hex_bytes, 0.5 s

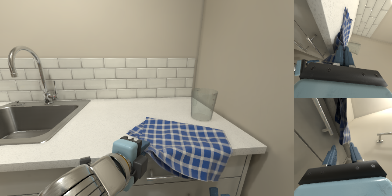R 239 428 306, 3 -84 53, 22 -51 -83, 42. L -10 247 316, 39 28 88, 11 -96 26, 7. Camera 1200, 0 29 96, 100 0 0

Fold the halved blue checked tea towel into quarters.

80880E9216C57F28888ED8047FF7FE800800800ED7
